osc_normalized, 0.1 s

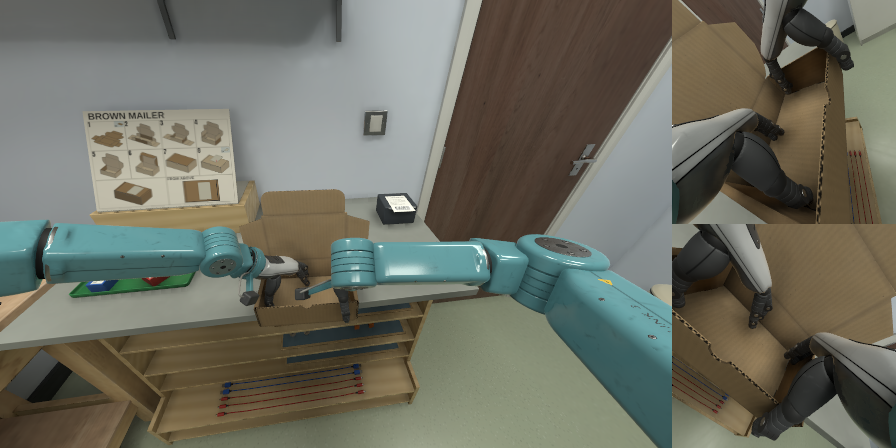R 503 -74 915, -3 -7 -100, 100 -7 -3, 96, tips 16 -8 123, 21 106 124, 4 107 125. L 543 61 896, 0 0 -100, -62 78 0, 91, tips 16 1 124, 21 -104 125, 4 -107 125. Base. Head -7 34. Camera 167 -11 1351, 82 -11 -56, -13 -99 0

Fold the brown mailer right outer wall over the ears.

[-0.019, 0.017, 0.065, 0.017, 0.041, 0.011, -1.00, 0.000, 0.000, 0.000, 0.000, 0.000, 0.000, 0.000, 0.000, 0.000, -0.001, -0.014, -0.001, 0.000, 0.000, 0.000, -1.00, 0.000, 0.000, 0.000, 0.000, 0.000, 0.000, 0.000, 0.000, 0.000, 0.000, 0.000, 0.000, 0.000, 0.000]
